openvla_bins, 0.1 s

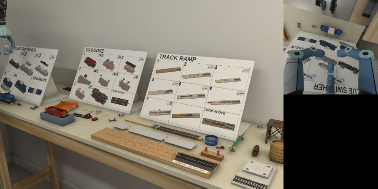R -705 -207 1431, 3 96 29, -60 -22 77, 36, tips 0 -26 132, 22 13 132, -23 13 132. Base. Camera 451, -2 -96 -29

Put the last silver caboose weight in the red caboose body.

132 127 134 128 129 128 64 128 128 128 128 128 128 128 128 128 128 128 128
